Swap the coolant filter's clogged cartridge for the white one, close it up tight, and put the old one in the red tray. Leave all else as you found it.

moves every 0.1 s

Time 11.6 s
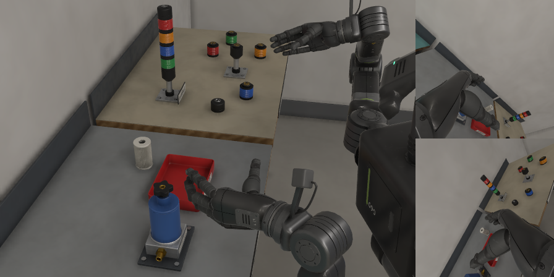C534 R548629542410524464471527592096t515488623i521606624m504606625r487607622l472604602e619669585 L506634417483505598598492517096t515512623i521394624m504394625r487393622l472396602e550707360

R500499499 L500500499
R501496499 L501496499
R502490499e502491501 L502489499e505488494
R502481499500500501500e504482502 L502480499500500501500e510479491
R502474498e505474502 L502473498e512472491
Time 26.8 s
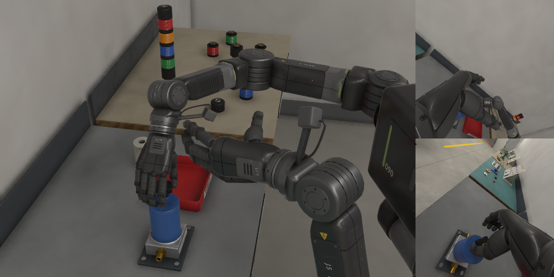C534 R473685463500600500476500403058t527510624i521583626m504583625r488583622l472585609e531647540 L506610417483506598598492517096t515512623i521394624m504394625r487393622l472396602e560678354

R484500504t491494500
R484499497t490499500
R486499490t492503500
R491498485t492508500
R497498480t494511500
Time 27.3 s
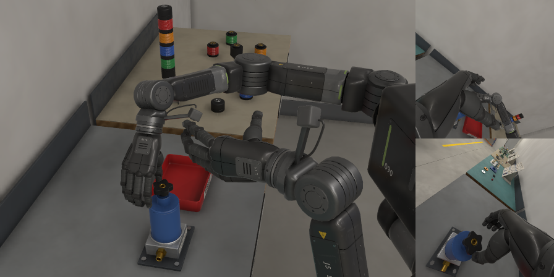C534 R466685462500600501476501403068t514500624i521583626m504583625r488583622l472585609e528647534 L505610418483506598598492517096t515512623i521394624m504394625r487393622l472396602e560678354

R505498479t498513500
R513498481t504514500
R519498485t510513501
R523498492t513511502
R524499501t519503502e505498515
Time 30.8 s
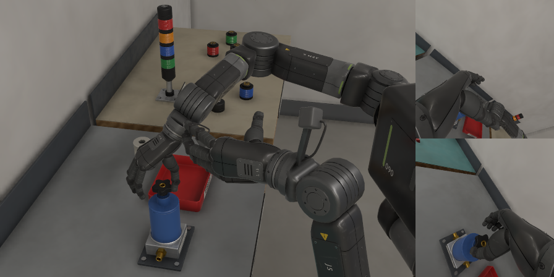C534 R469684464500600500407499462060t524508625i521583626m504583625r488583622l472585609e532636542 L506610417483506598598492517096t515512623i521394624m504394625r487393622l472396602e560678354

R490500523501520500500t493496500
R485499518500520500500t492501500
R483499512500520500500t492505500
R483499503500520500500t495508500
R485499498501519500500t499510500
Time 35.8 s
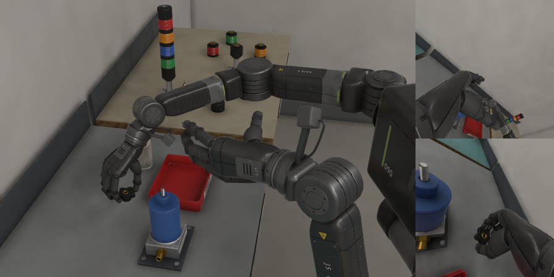C534 R445712492501600500426501433040t516520625i521574625m504575625r488568622l472570609e532654542 L505610417483506598598492517096t515512623i521394624m504394625r487393622l472396602e560678354

R494540506500505501500
R498529502500503501500
R499519500500502500500
R501509500
R501502499500501501500
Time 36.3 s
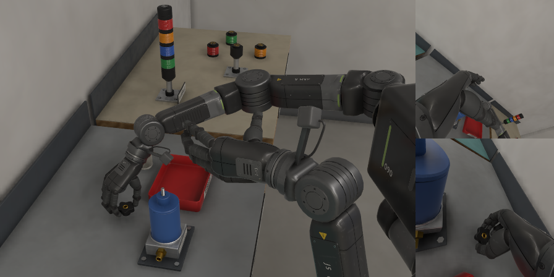C534 R443724493501600500423500436040t516520625i521574625m504575625r488568622l472570609e531662539 L505610417483506598598492517096t515512623i521394624m504394625r487393622l472396602e560678354

hold
hold
hold
R502504500
R502509500t500508498i499494499
R502511500t500503500i500498500m500499500
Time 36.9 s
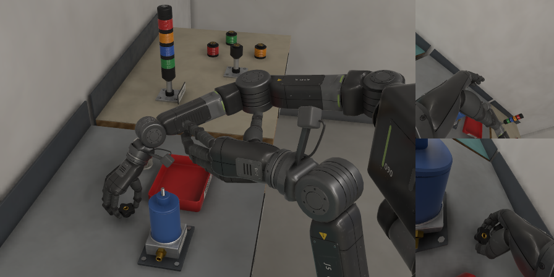C534 R444726493500600500423500436040t516520625i521574625m504575625r488568622l472570609e532663539 L505610417483506598598492517096t515512623i521394624m504394625r487393622l472396602e560678354

R501508499500500500500t500499500i500501500m500501500r500501500l500501500
R501504499t500499500i500502500m500502500r500502500l500502500
Rt500499500i500502500m500502500r500503500l500503500
Rt500498500i500502500m500503500r500503500l500503500
Rt500494500i500505500m500506500r500507500l500507500
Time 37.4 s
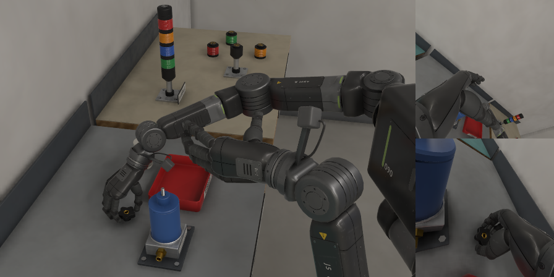C534 R444729493500600500423500436045t515517625i521577626m504577625r488571622l472573609e532664538 L505610417483506598598492517096t515512623i521394624m504394625r487393622l472396602e560678354

Rt500492500i500507500m500507500r500512500l501511500
Ri500505500m500504500r500511500
Rt500497500
Rl500503500
R501494500
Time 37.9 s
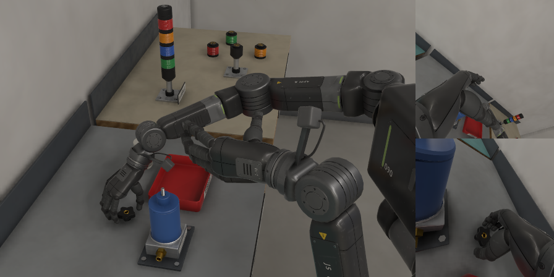C534 R444729493500600500423500436058t515510625i521583626m504583625r488584622l473584609e532664538 L505610417483506598598492517096t515512623i521394624m504394625r487393622l472396602e560678354

R501486500l500502500e497490501
R503476498501498501500t500505500i500495500m500495501r500495500l500495500
R508467494502494502500
R515460488503491504500i500495500m500495500r500495500l500495500
R521454483504488506500t500500499i500499500m500499500r500497500
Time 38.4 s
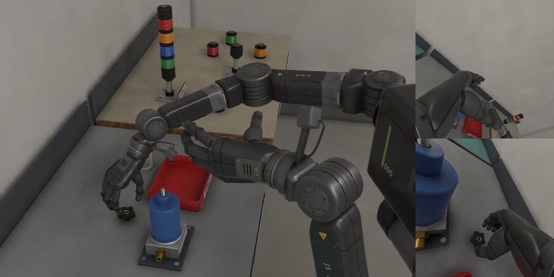C534 R446717491497600502427499431049t515514625i521578626m504578626r488579622l473580609e532657542 L505610417483506598598492517096t515512623i521394624m504394625r487393622l472396602e560678354

R526451479504486507500t500505499i500497499m500498499
R529451477505485506500t500502500i500499500m500499500e507475514
R530453476505485506500t500502500i500498500m500498500e505476510
R530454475505485506500i500501500m501500500e504479507
R531457475504486506500e504480505
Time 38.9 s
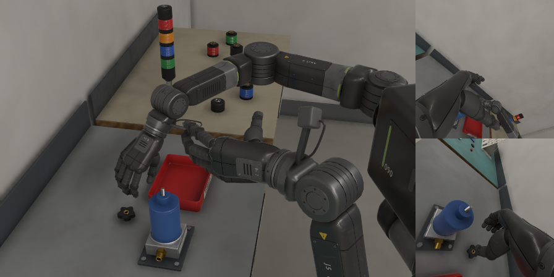C534 R459694480484598508447498415044t515517624i521576625m504576625r488577622l473580609e536646550 L505610417483506598598492517096t515512623i521394624m504394625r487393622l472396602e560679354

R531457475504486506500i500501500m500501500
R529461476504487506500
R526472479503489504500
R520482484502492503500
R513492490502495502500
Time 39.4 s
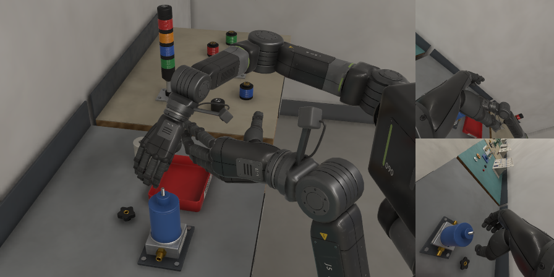C534 R471678469473596510465500406045t516517624i521577625m504577625r488577622l473580609e537638550 L506610417483506598598492517096t515512623i521394624m504394625r487393622l472396602e561678354

R508499494501497501500
hold
R502500499
hold
hold
R502505499
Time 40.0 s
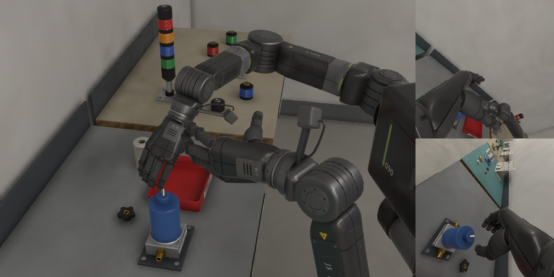C534 R473678468472595510468500405045t516517624i521577625m504577625r488577622l473580609e536638550 L505610417483506598598492517096t515512623i521394624m504394625r487393622l472396602e561678354

R502512499
R501521499
R501525500t499502500i500497500m500497500r500497500l500497500
R501524500t499505500i500495500m500495500r500495500l500495500
R502520500m500495500r500494500l500495500
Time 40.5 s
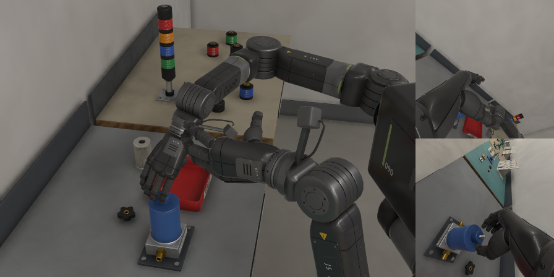C534 R473689467472595510468500405039t515520624i521573625m504574625r488574622l472576609e536643550 L505610417483506598598492517096t515512623i521394624m504394625r487393622l472396602e561678354

R501515500t500504500i500495500m500495500r500494500l500495500e499503499
R501511500t500504500i500495500m500495500r500494500l500495500
Ri500495500m500495500r500494500l500495500
Rt500504500i500495500m500495500r500494500l500495500
R501499500t500504500i500495500m500495500r500494500l500495500
